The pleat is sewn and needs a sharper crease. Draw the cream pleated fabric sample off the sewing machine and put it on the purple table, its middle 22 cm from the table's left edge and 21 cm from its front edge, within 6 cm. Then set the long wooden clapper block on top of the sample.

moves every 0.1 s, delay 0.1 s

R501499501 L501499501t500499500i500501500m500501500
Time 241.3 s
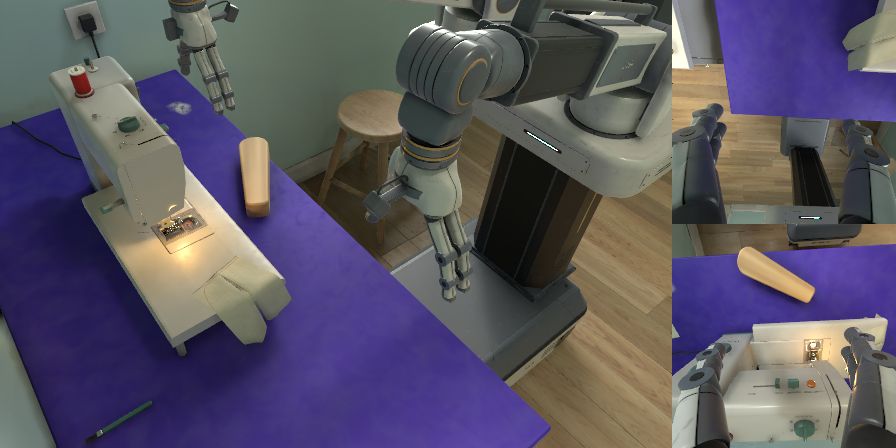C546 R445634464500600500561500420126t500425646i512574647m488574647e467579475 L528625360500600500439500580126t500575645i512426647m488426647e545572377

L497501503499499500500t500491500i500509500m500509500
L490505506498498501500t500488500i500512500m500512500
L480511509497498502500t500489500i500511500m500511500
L472518513496497502500t500492500i500511500m500511500
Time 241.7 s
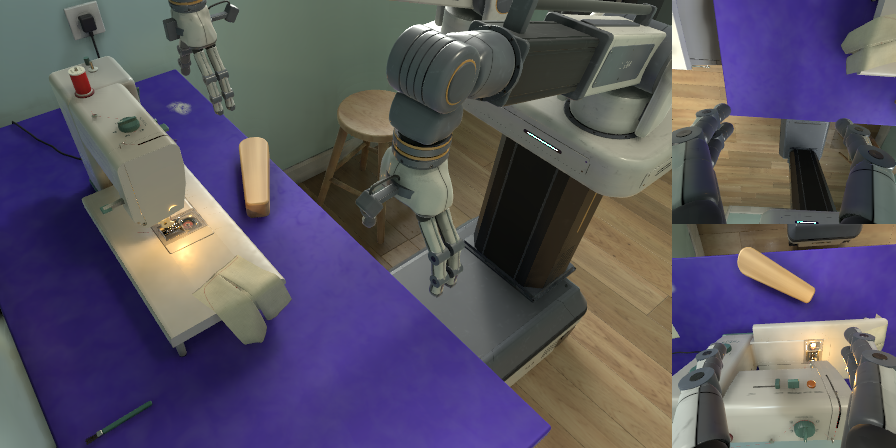C546 R445634464500600500561500420126t500425646i512574647m488574647e467579475 L524627362499600498438501578112t500565646i512436647m488436647e543573379

L466522518495495502500t500493500i500511500m500511500
L462523521495494503500t500494500i500511500m500511500
L461524520495495503500t500494500i500511500m500511500
R501498500 L461524518495495503500t500494500i500511500m500511500
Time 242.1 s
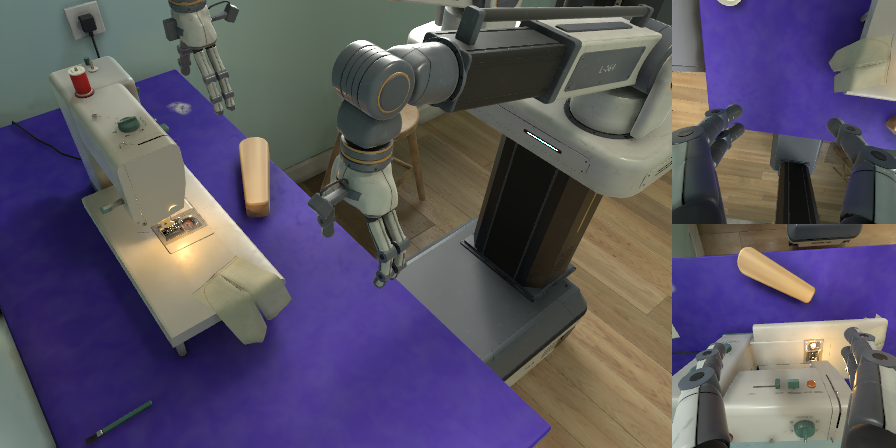C546 R445634464500600500561500420126t500425646i512574647m488574647e467579475 L509637369497600491432504574091t500557646i512448647m488448647e533581388

L460523519494495503500t500493500i500511500m500511500
L461524520494495503500t500492500i500512500m500512500
L461524521494495503500t500491500i500512500m500512500
L461524520495495503500t500491500i500512500m500512500
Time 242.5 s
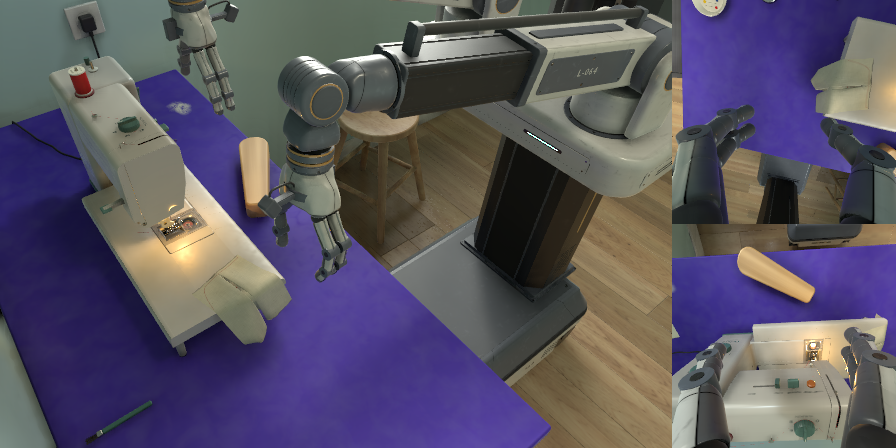C546 R445634464500600500561500420126t500425646i512574647m488574647e467579475 L492648377494598482427508568070t500549646i512461647m488461647e519591398

L460525520495494503500t500491500i500512500m500512500
L460525520494494504500t500491500i500507500m500507500
L462524519494495503500t500489500i500506500m500506500
L466523517495496502500t500488500i500504500m500504500
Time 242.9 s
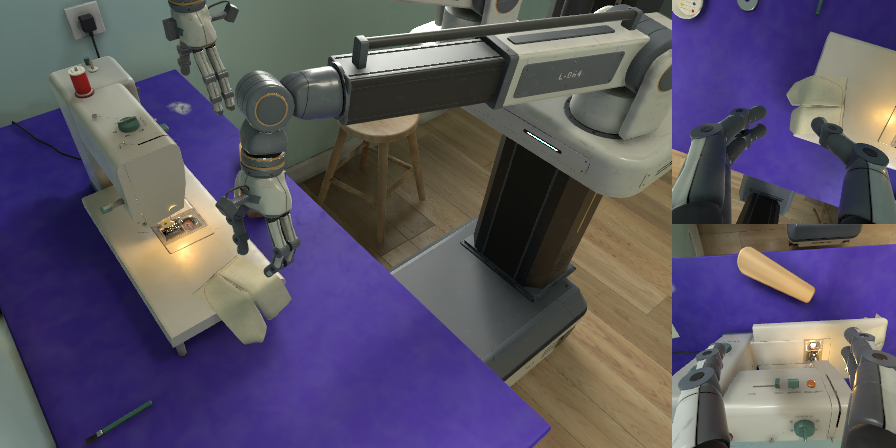C546 R445634464500600500561500420126t500425646i512574647m488574647e467579475 L474659385492596474421510560048t500538646i512473647m488473647e504601409

L470523515497498502500t500488500
L475523514499499502500t500493498i500507498m500507498
L482520510t500496500i500501500m500501500
L487513507t500498500
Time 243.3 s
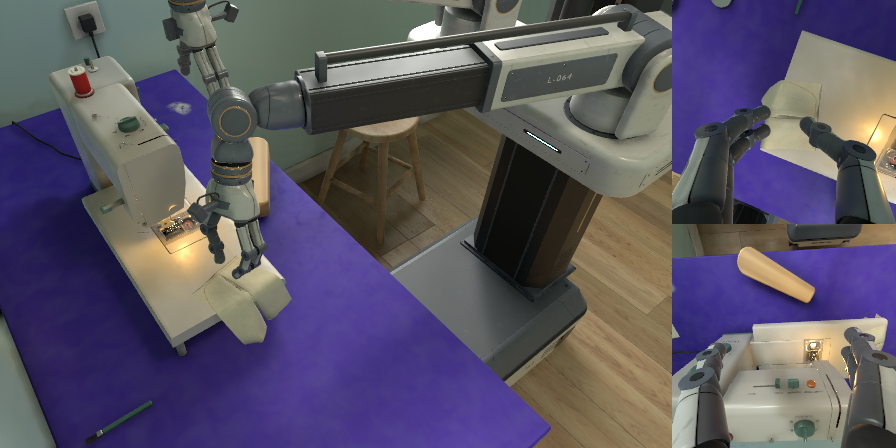C546 R445634464500600500561500420126t500425646i512574647m488574647e467579475 L461670391492595470419511557030t500526645i512479646m488479646e492611417

L493507504
Lt500499500
hold
hold
hold
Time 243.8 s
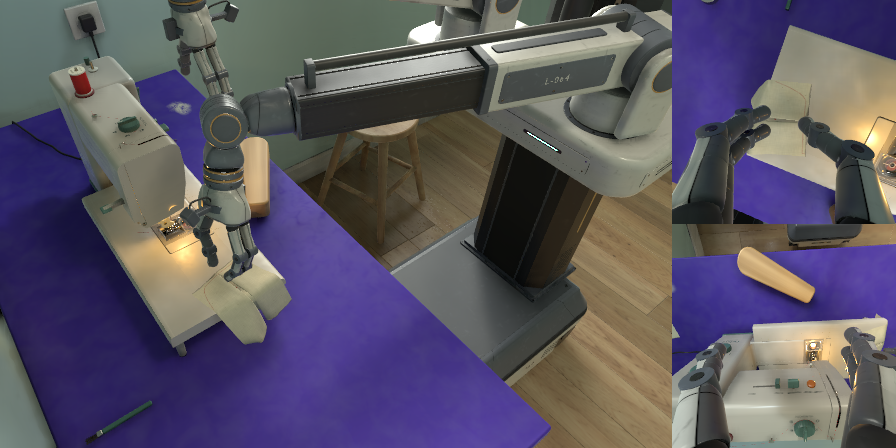C546 R445634464500600500561500420126t500425646i512574647m488574647e467579475 L458673393491595470419511558030t500524646i512477647m488477647e488614418

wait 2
L502497500
hold
L502497500
hold
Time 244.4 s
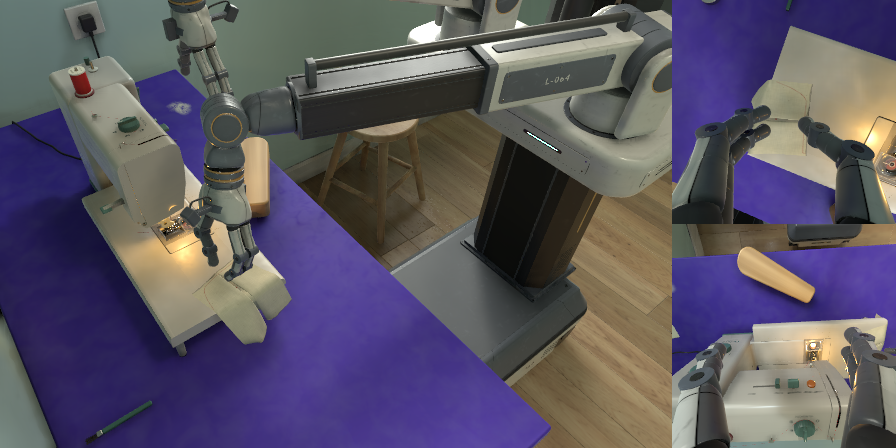C546 R445634464500600500561500420126t500425646i512574647m488574647e467579475 L459673393491595470419511558030t500524646i512477647m488477647e488614418

hold
L501507503500499500500
L500514505500498500500
L500516505
L501514503500499500500
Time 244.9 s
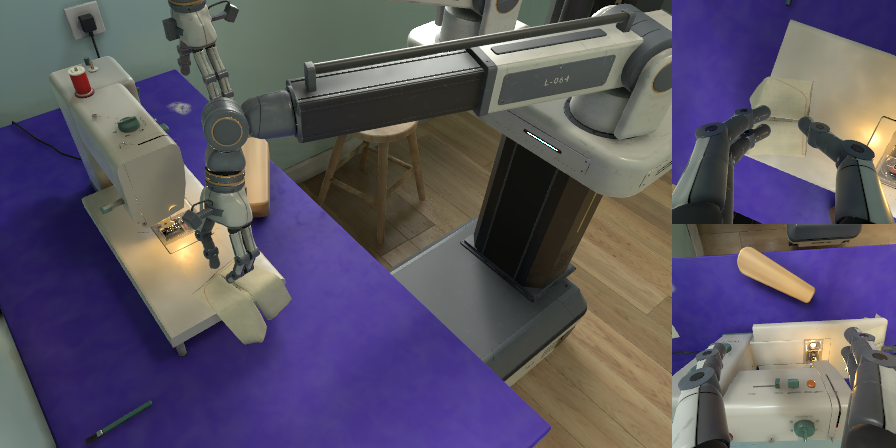C546 R445634464500600500561500420126t500425646i512574647m488574647e467579475 L459676393492595470418511556030t500524646i512477647m488477647e488617419

L501512502
L501509501
L501505501
hold
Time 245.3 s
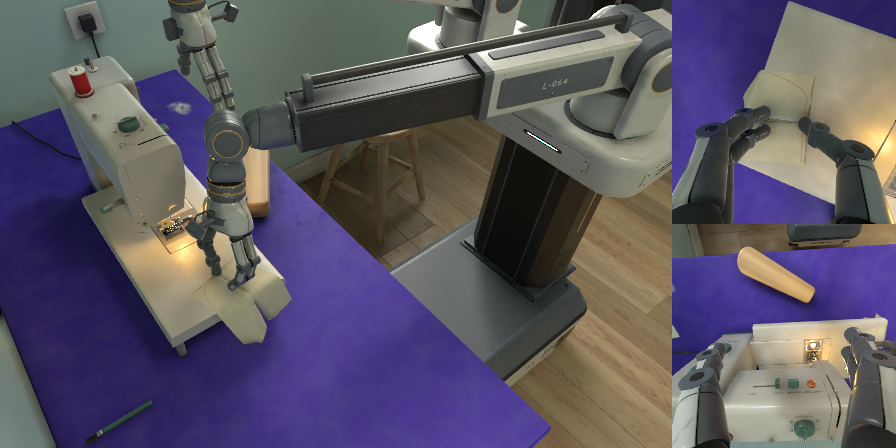C546 R445634464500600500561500420126t500425646i512574647m488574647e467579475 L458681394492595470418511556029t500524645i512477647m488477647e488621420

hold
Lt500496501i500506500m500506500
hold
Lt500496500
Lt500495500i500506500m500506500
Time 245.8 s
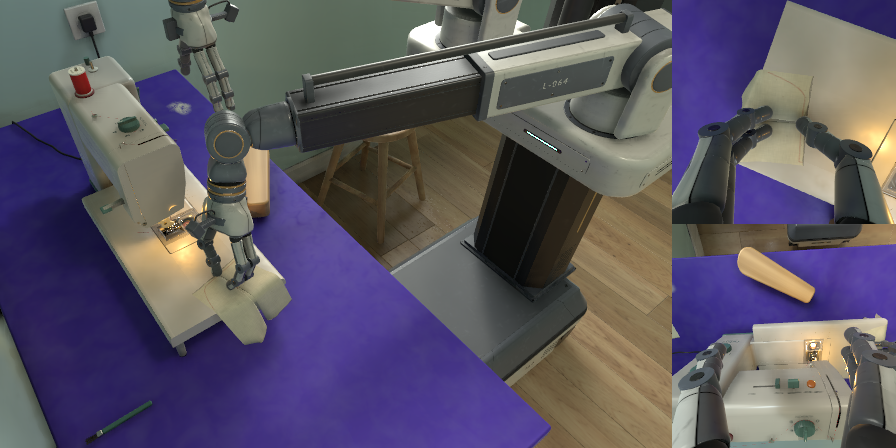C546 R445634464500600500561500420126t500425646i512574647m488574647e467579475 L458681395491595470417510556023t500521646i512481647m488481647e488622420

Lt500495500i500506500m500506500
Li500506500m500506500
Lt500496501i500506500m500506500
Lt500495500i500506500m500506500
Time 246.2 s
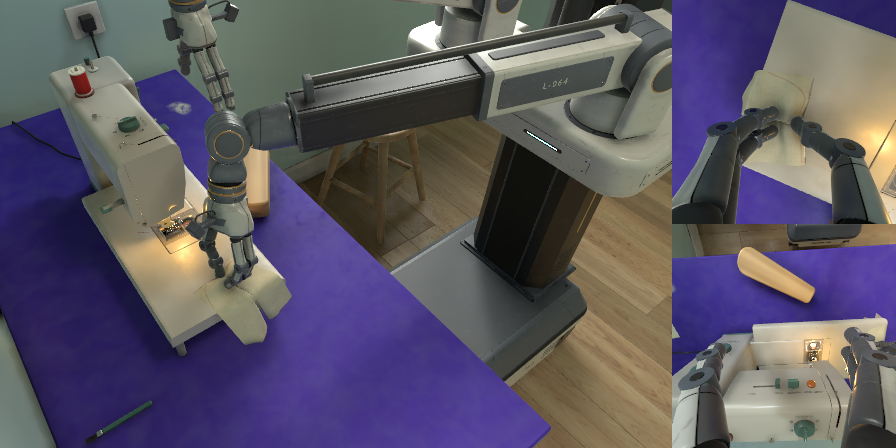C546 R445634464500600500561500420126t500425646i512574647m488574647e467579475 L458682394492595470418510556011t500515645i512487647m488487647e488622420

Lt500495500i500506500m500505500
Lt500494500i500506500m500505500
L501500500t500495500i500506500m500505500
L503493499t500495500i500506499m500505500
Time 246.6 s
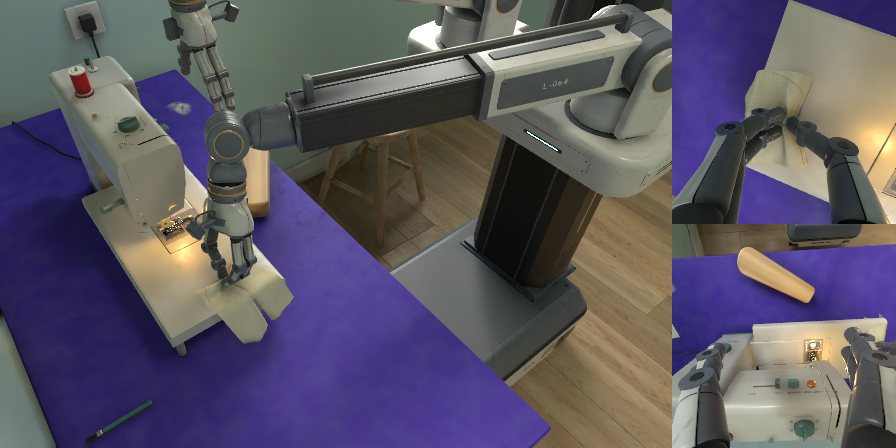C546 R445634464500600500561500420126t500425646i512574647m488574647e467579475 L459682394492595470418511556000t500510646i512494647m488492647e488622420

L507484496t500494500i500505499m500505500
L514477490t500493499m500506499
L520475485t500492496i500507497m500506497
L526477480t500482490i500516492m500514493
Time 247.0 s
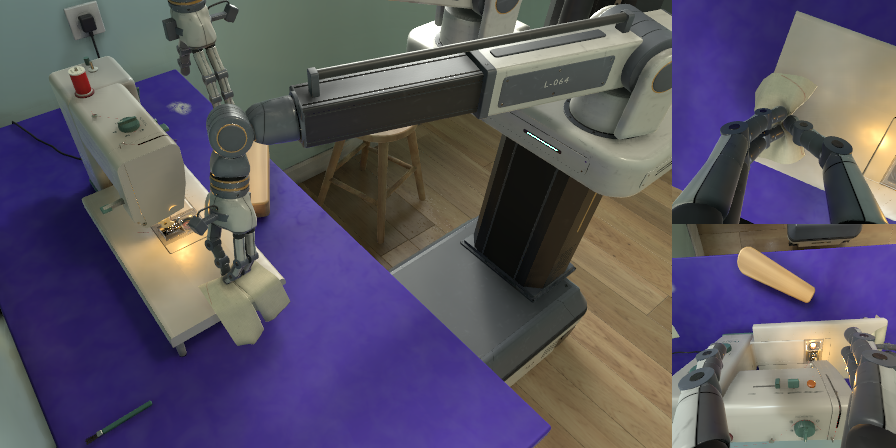C546 R445634464500600500561500420126t500425646i512574647m488574647e467579475 L461676392492595470418511556000t500508647i512495648m488494648e491617418

L530479477t500474484i500523488m500521489
L532481476t500472483i500524487m500522488
L531484478
L524487483
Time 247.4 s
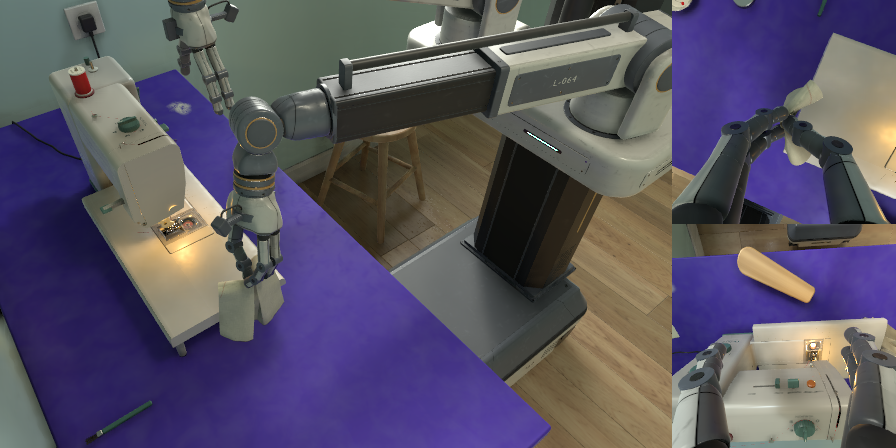C546 R445634464500600500561500420126t500425646i512574647m488574647e467579475 L473668383492595470418510556000t500507646i512497648m488496647e502610410

L515490489
L507495495
hold
hold
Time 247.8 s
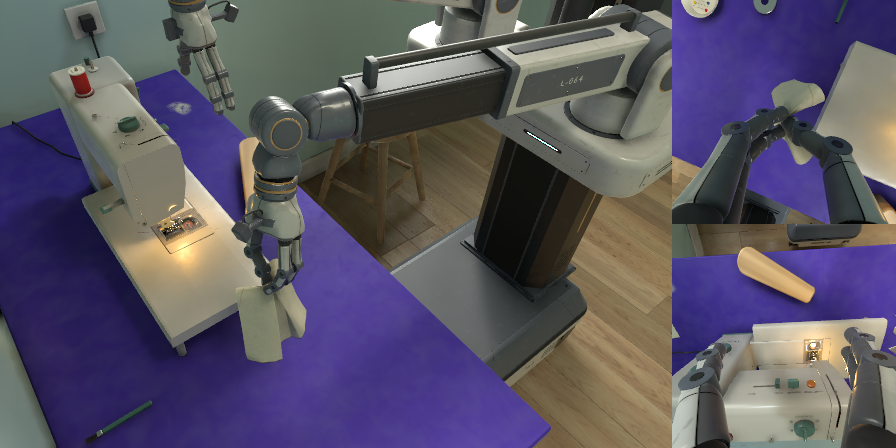C546 R445634464500600500561500420126t500425646i512574647m488574647e467579475 L480664377492595470418510556000t500507646i512497648m488496647e508607406

L501498500
hold
hold
hold
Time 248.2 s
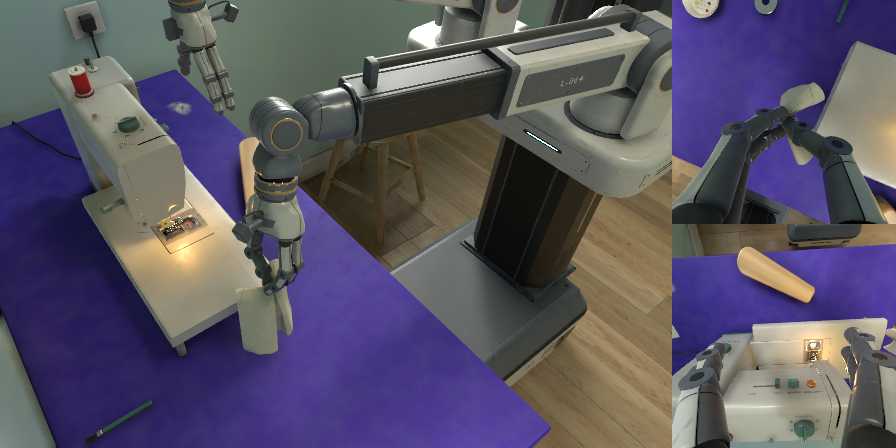C546 R445634464500600500561500420126t500425646i512574647m488574647e467579475 L480664377492595470418511556000t500507646i512497648m488496647e508607406

hold
hold
L509499495
L518499488501500500500
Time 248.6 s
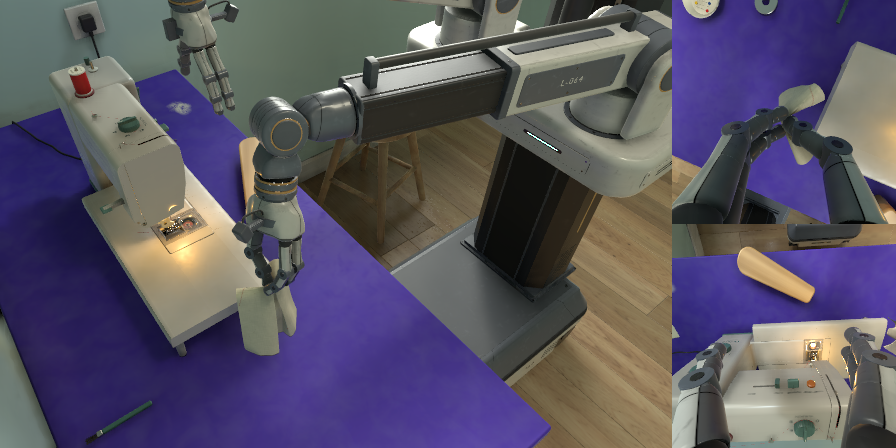C546 R445634464500600500561500420126t500425646i512574647m488574647e467579475 L480664377492595470418511556000t500507646i512497648m488496647e508607406

L528500480
L534500475502500500500
L539500470
L541499468502500499500
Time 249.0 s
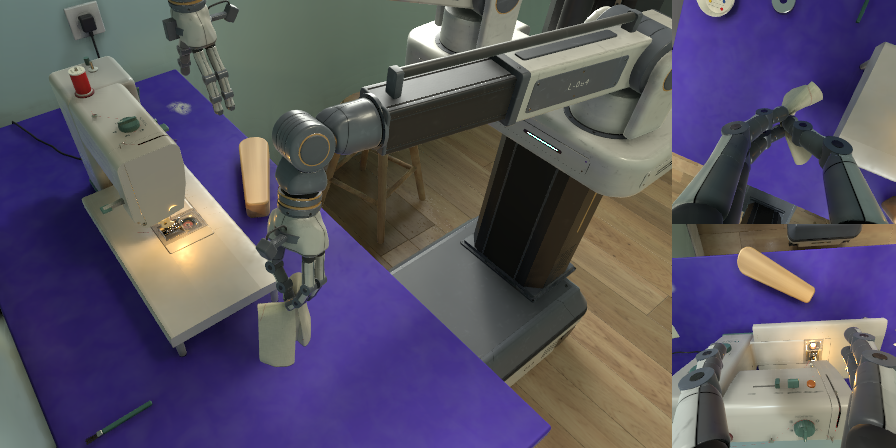C546 R445634464500600500561500420126t500425646i512574647m488574647e467579475 L491665369492596472418510556000t500507646i512497648m488496647e518607399

L543500467502500499500
L543500468502500499500
L543500468502500499500
L543501468502500500500
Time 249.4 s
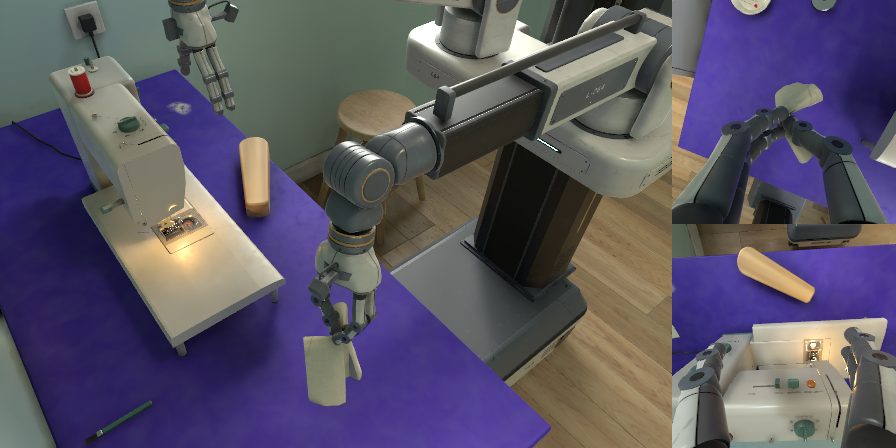C546 R445634464500600500561500420126t500425646i512574647m488574647e467579475 L508665355493597475418509556000t500507646i512497648m488496647e533607386

L542501468502500500500
L539502471502501499500
L525512482
L508523495501500499500
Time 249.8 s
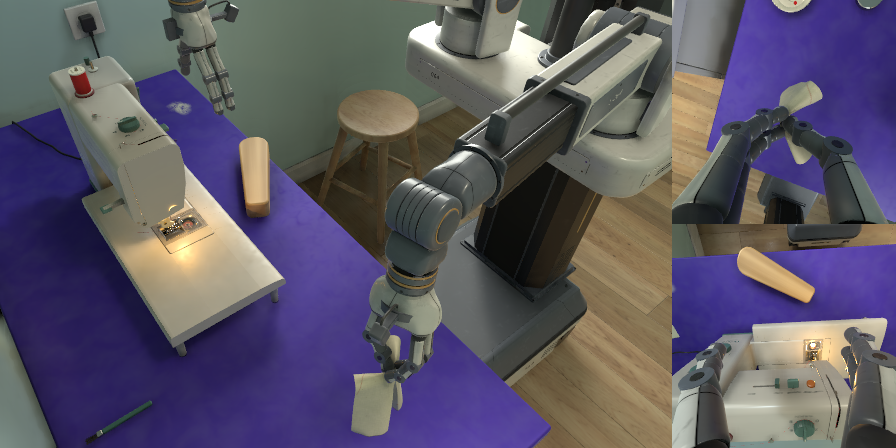C546 R445634464500600500561500420126t500425646i512574647m488574647e467579475 L526666341493597478418507557000t500507646i512497648m488496647e547608373

L490527508
L478526516
L473524520501500499500
L472523521502500499500
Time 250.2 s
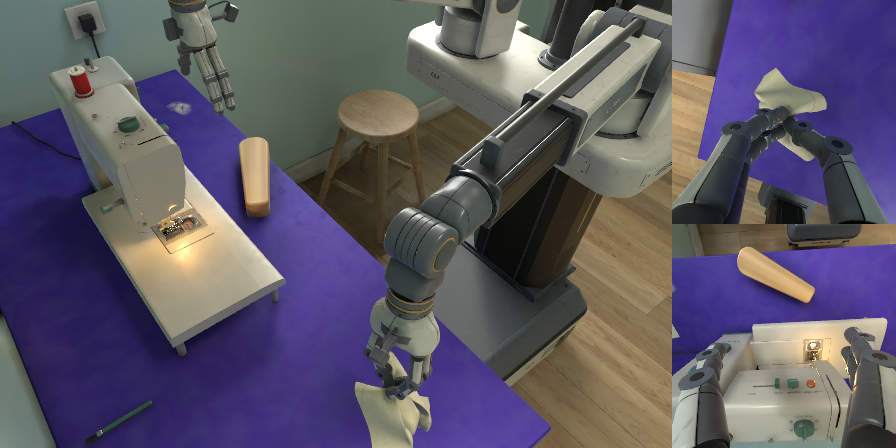C546 R445634464500600500561500420126t500425646i512574647m488574647e467579475 L523677343494598479418507557000t500507646i512497648m488496647e545617374

L472522521502500499500
L473521521502500499500
L474518519502500499500
L477516517502500499500
